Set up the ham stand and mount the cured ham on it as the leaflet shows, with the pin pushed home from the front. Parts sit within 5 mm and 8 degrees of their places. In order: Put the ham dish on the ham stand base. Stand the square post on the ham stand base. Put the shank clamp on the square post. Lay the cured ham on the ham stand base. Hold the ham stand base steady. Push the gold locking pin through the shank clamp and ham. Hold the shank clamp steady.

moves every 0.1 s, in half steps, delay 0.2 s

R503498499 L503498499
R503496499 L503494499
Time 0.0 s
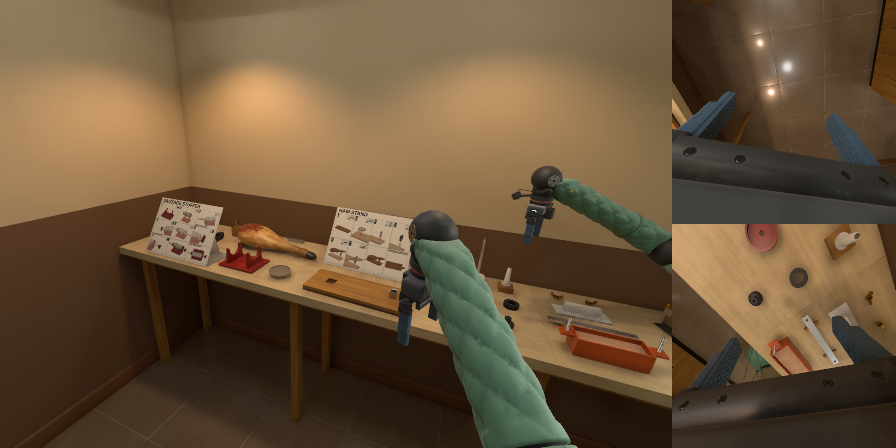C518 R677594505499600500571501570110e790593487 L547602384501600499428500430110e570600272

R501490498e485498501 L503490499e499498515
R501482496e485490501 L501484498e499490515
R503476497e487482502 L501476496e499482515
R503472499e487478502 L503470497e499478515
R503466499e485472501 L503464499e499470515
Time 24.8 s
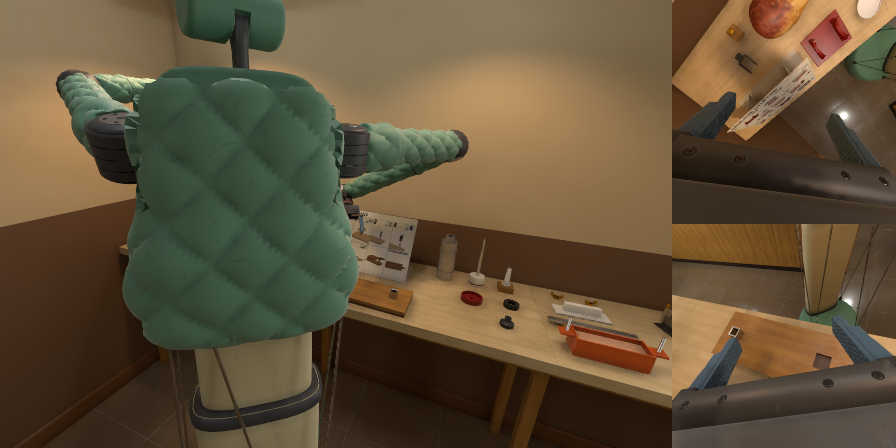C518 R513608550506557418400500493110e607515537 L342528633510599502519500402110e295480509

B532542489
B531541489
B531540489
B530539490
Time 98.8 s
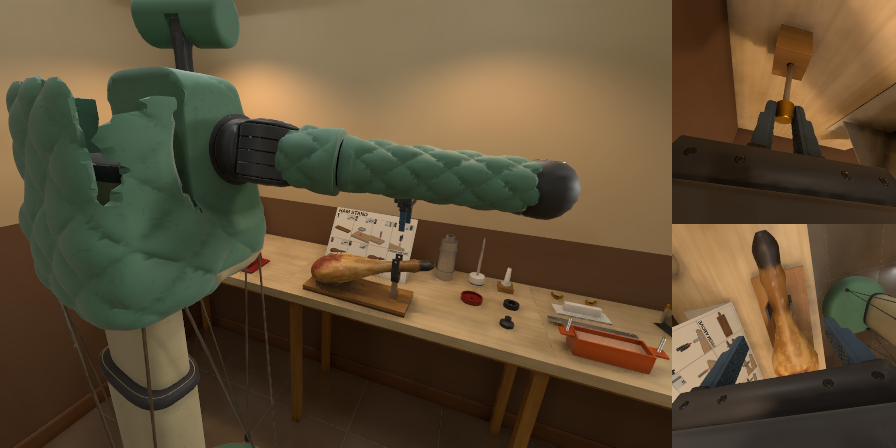C518 R565589513500600500459500409092e597525390 L352637692455588517467501405021e308522601

L576464431519488487500
L581470424518488485500
L580470420518488485500e505490504
L578474419518486485500
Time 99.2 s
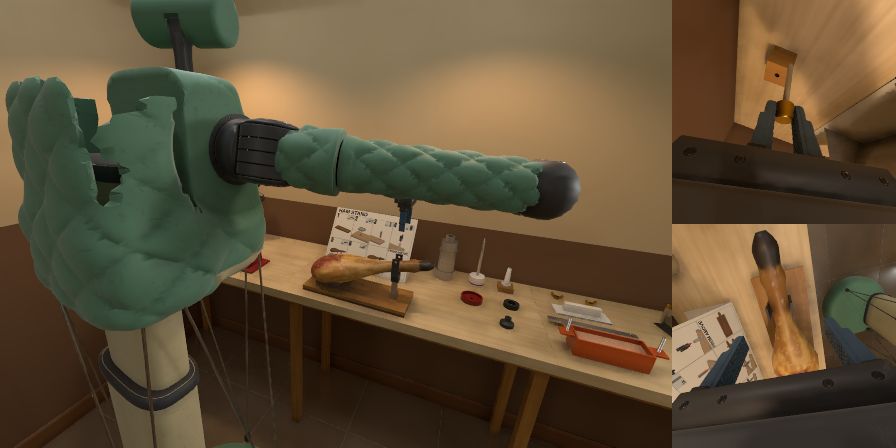C518 R565589513500600500459500409092e597525390 L366629680461589525475516404021e302517598

L581476418518486485500
L578480414516488484500
L577480416516488484500
L576480418514488484500e528500516
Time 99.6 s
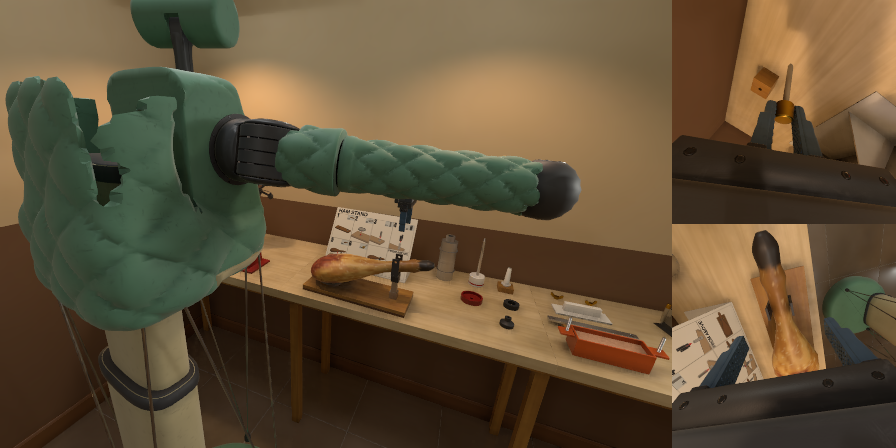C518 R565589513500600500459500409092e597525390 L383624663468589533487530406021e299515597

L578478421514488484500e534498518
L578476421515488482500e536502519
L576478418515488482500
L576480418515488482500
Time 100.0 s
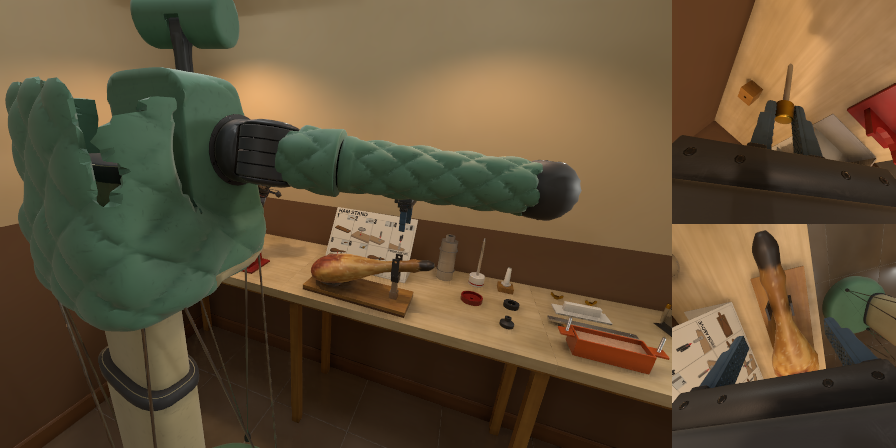C518 R566589513500600500459500409092e597525390 L400620646475588540500542409021e302515598

L576484418515488482500
L576486420515490482500e561510525
L578488421513490481500
L575488422513488481500
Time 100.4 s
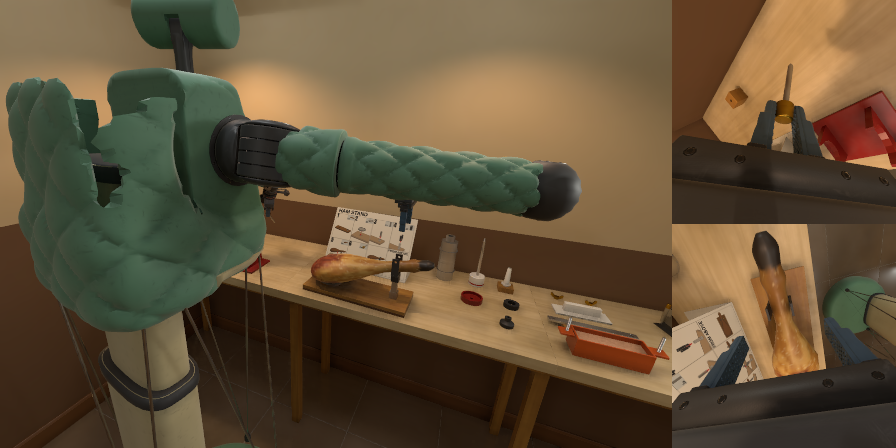C518 R566589513500600500459500409092e597526390 L417616629483586548514550415021e308517601

L576490418512488479500
L578490414512490479500e581524523
L575490416512490479500e588524521
L575492418512490479500e593528519
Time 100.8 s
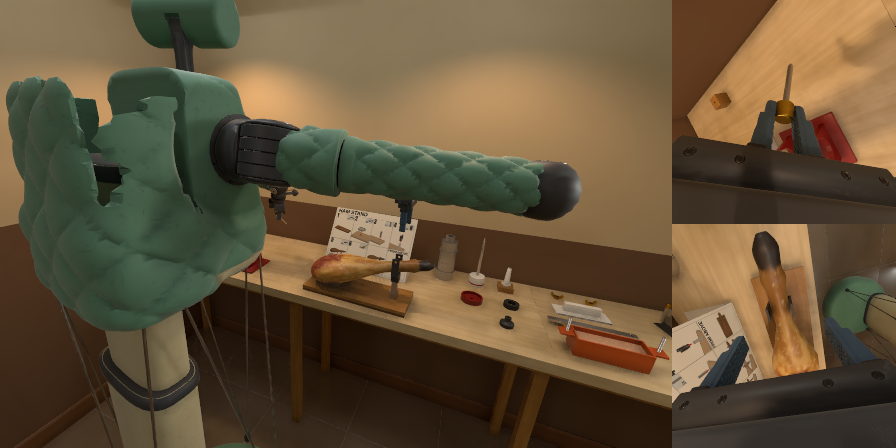C518 R566589513500600500459500409092e597525390 L433614612491583555529555421021e321521605

L575494416512490479500e593536517
L575494418510490478500e600542511
L576492420510490478500e601540509
L572492419510490478500e600542504
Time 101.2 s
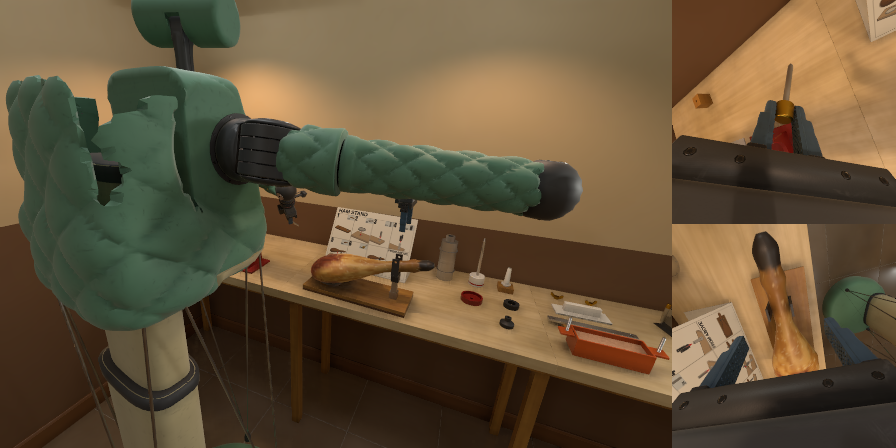C518 R566589513500600500459500409092e597525390 L450613595500579561543556429021e339526609

L571492416508490477500e602544499
L573496415508492477500e618526496
L575498416508492477500e641484495
L576498414508492475500e660452489
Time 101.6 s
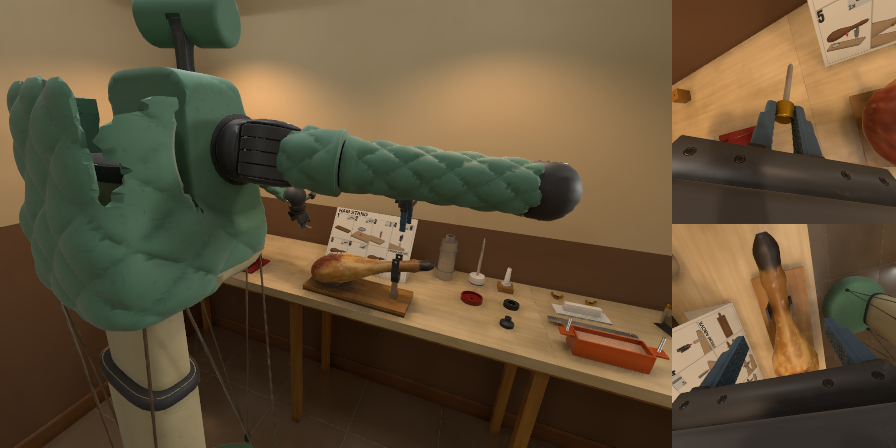C518 R566589513500600500459500409092e597525390 L466612577507575566557551436021e360535610

L576498414508492477500e663442480
L576500414506492477500e668440464
L573502417504492476500e652454457
L571502416505492474500e645468446
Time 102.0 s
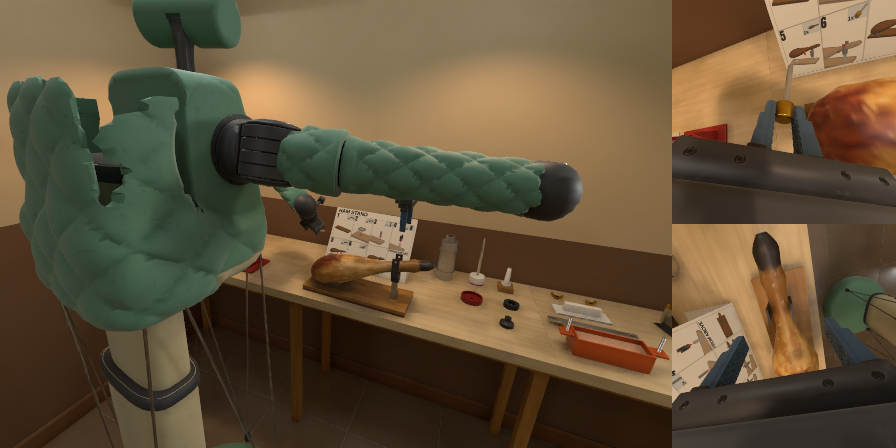C518 R566589513500600500459500409092e597525390 L483612559516568571569544442021e392528608

L568504418505492474500e640476436
L572504419504494476500e634478429
L575506416504494476500e633478421
L573508415505494474500e626480414
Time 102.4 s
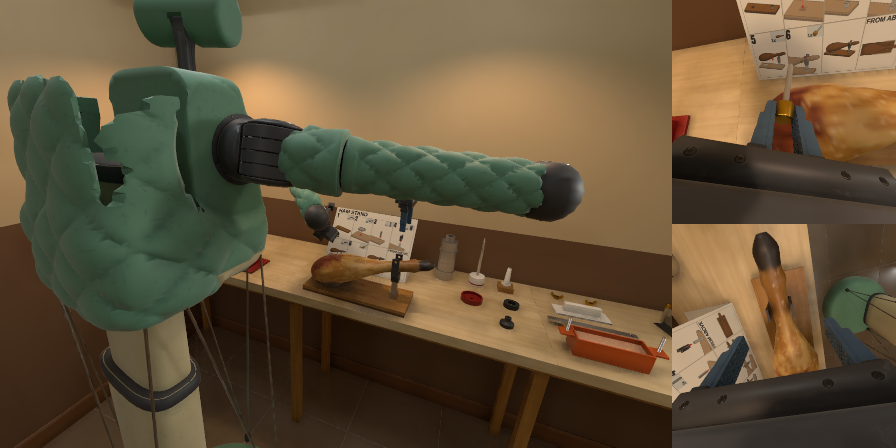C518 R566589513500600500459500409092e597525391 L499613542523562575579533448021e423520597

L571506414505494474500e615490410
Re501506511 L569508416502496475500e590520423
L571508414502496475500e573546430
L573510417500494475500e567554428
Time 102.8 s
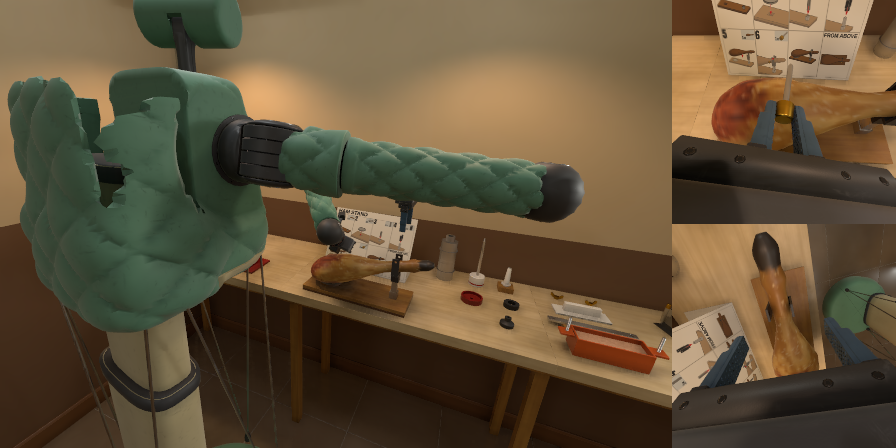C518 R566589513500600500459500409092e597525391 L515615524531555578586519453021e450516579

L570512418500494477500
L571516416498496482500
L572514419498496489500
L573518423
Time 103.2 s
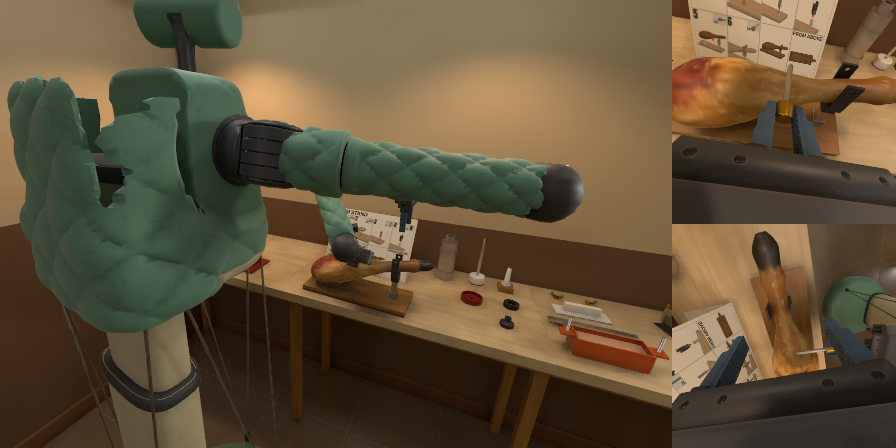C518 R566589513500600500459500409092e597525392 L531619507536549580590504457021e465526563

L573518430e542548426
L559512463e522540455
L544508496e510522478
L521502512
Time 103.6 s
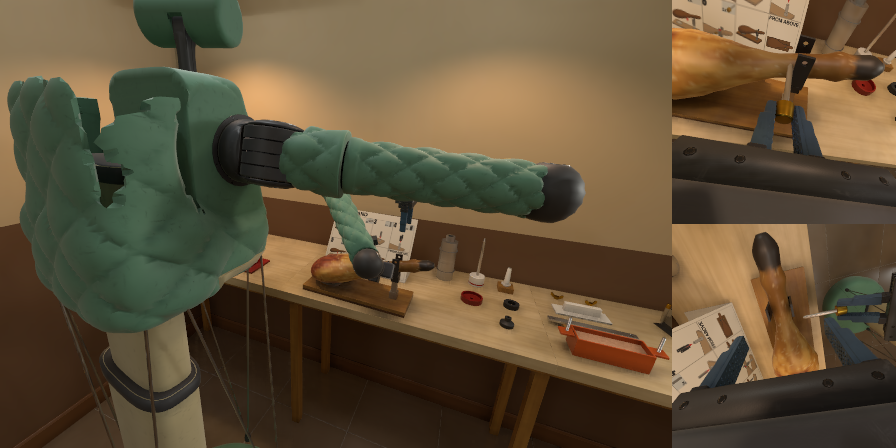C518 R566589513500600500459501409092e597525392 L547623491536548580591501459021e475535548

hold
hold
hold
hold
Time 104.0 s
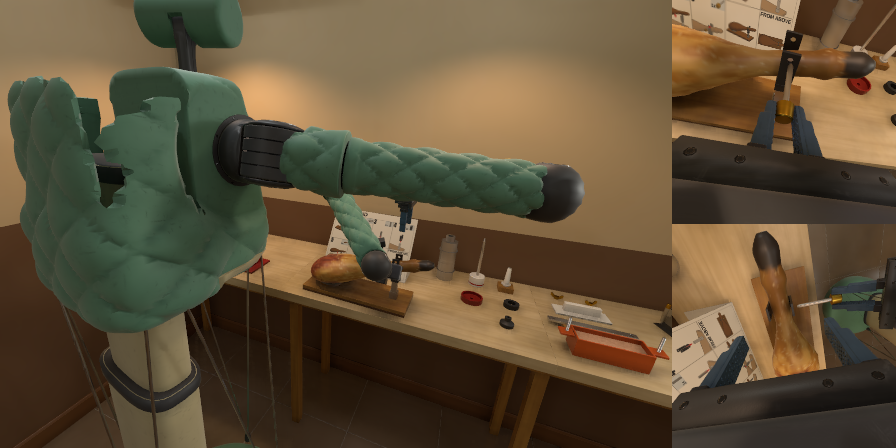C518 R566589513500600500459500409092e597525392 L551624493536549579591501458021e476538546

hold
hold
L496498501
hold
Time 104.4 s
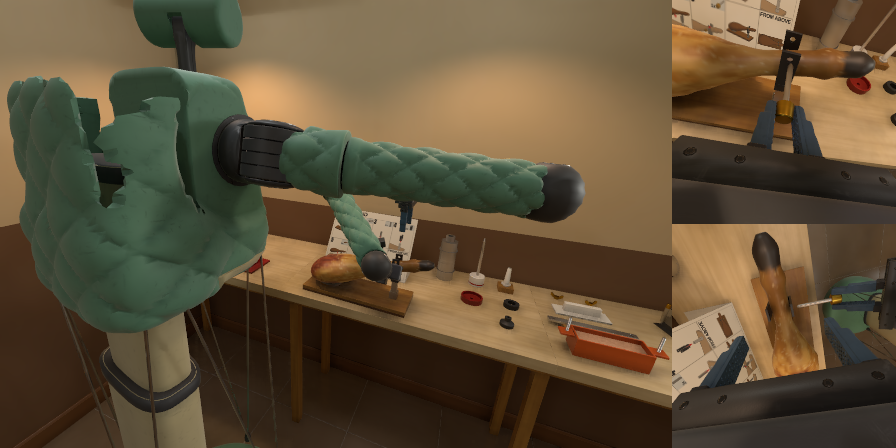C518 R566589513500600500459501409092e597525392 L551624492536549580591501458021e476538546

hold
hold
hold
L496498501501500498500
L496498505503500499500
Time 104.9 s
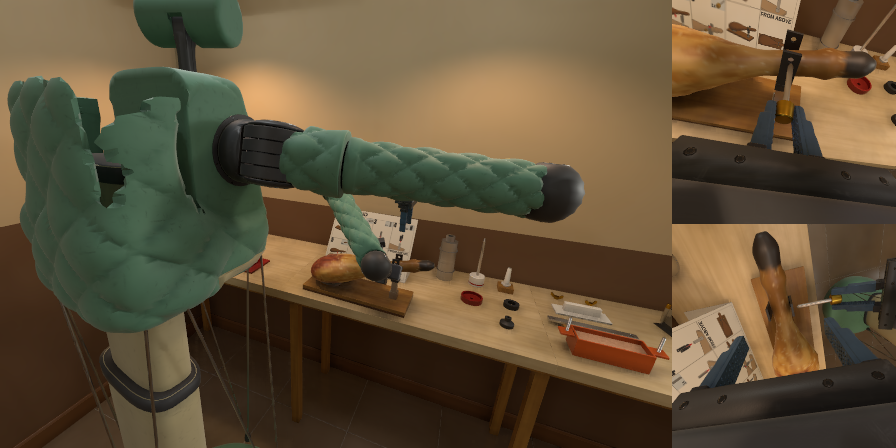C518 R566589513500600500459500409092e597525392 L551624492536549579591501458021e476538546

L497496509503500499500
L499496510
L501496511
L503496510
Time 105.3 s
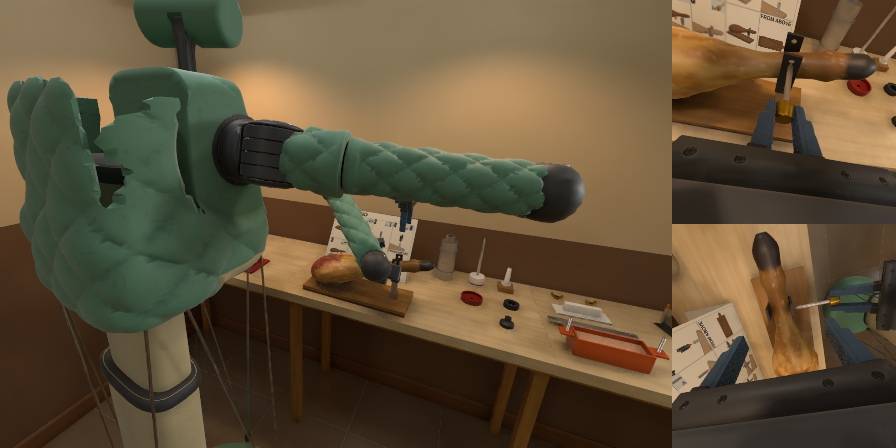C518 R566589513500600500459500409092e597525392 L551624494537547580591501458021e476537546

L504496508
L502496507
L501496509
L501498509
